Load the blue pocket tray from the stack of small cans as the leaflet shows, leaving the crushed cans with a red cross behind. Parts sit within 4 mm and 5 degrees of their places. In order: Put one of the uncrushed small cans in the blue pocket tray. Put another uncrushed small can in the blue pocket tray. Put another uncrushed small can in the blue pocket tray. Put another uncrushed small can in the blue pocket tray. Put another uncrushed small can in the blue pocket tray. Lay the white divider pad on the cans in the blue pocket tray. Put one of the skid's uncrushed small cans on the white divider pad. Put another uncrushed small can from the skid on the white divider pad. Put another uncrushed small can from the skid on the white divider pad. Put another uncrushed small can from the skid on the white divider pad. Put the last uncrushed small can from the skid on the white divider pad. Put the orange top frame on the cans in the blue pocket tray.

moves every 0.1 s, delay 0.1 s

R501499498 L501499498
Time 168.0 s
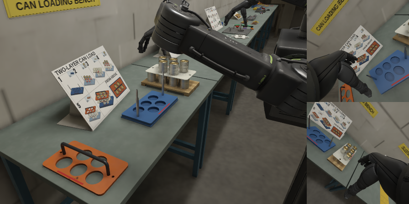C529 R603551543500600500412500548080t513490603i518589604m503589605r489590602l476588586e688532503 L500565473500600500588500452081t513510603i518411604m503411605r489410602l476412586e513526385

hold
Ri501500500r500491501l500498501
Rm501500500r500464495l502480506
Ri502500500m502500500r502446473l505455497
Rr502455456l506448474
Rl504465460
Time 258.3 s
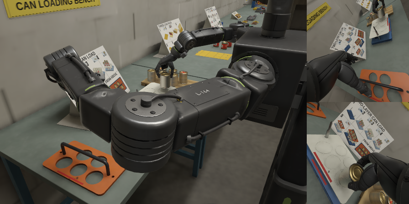C529 R513607509500600501401500516046t513508605i520568605m505568605r491536547l482535543e605560536 L447587396500600500521500402081t513510603i518411604m503410605r489410602l476412586e497549316

R500505499
hold
R501500500
hold
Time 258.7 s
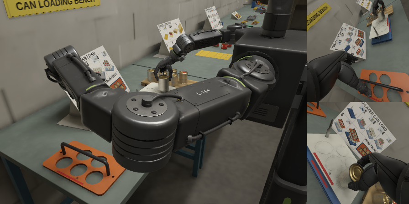C529 R512610508500600501401500517046t513508605i520568605m505568605r491536547l482535543e604561535 L447587396500600500521500402081t513510603i518411604m503410605r489410602l476412586e497549316

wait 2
R502502501
R503505502
R503507502
R502507501
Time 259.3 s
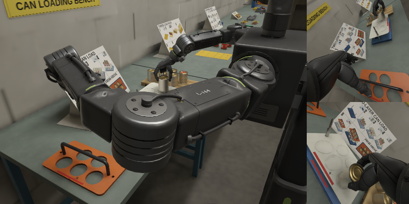C529 R512611509500600501401500517046t513508605i520568605m505568605r491536547l482535543e604562535 L447587396500600500521500402081t513510603i518411604m503410605r489410602l476412586e497549316

hold
hold
hold
R502501500t501526495i498486498m500487497
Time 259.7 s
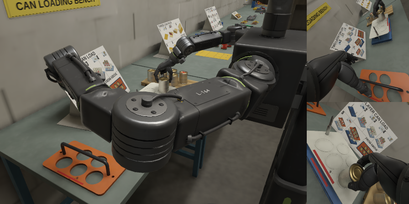C529 R512613509500600501401500517047t513508604i520568605m505568605r491536547l482535543e604562535 L447587396500600500521500402081t513510603i518411604m503410605r489410602l476412586e497549316

Rt500509500i499495500m500496500
Rt500499500i500501500m500501500
Rt500499500i500501500m500501500
Rt500499500i500502500m500502500
R501500500t500498500i500502500m500502500
Rt500494500i500505500m500505500r500500501l500500501
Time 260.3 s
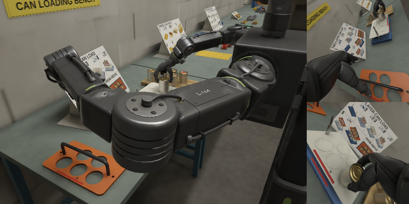C529 R512613509500600501401500517052t512506605i520570605m505570605r491536547l482535543e605562535 L447587396500600500521500402081t513510603i518411604m503410605r489410602l476412586e497549316

Ri500508500m500508500r500498503l500500502
Rt500497500i500505500m500505500r500499505l500499503
Rr500499503l501498505
R501498500t500501500r500500502l500499503
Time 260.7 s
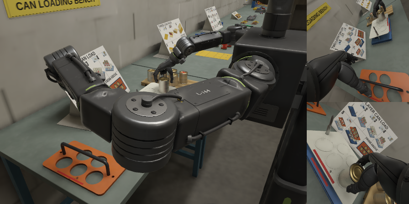C529 R512613509500600501401500517063t512501605i520577605m505576606r491534550l481535545e604562535 L447587396500600500521500402081t513510603i518411604m503410605r489410602l476412586e497549316

R501491501r500500502
R501484504500501500500l500500501
R500478513500503500500
R499478525500507500500r500500502l501499502
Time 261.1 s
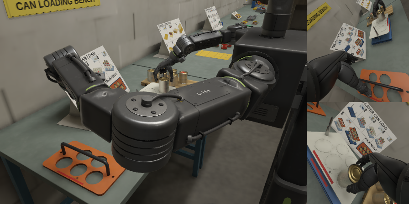C529 R512611509500600501401500517062t512501605i520577605m505576605r491534553l481534548e605561535 L447587396500600500521500402081t513510603i518411604m503410605r489410602l476412586e497549316

R498484540500511500500
R497493550499515500500m500501500e502495500
R497500553500518500500r500500501e500497500
R497504550500520501500t500499500i500501500r500500501e497498500
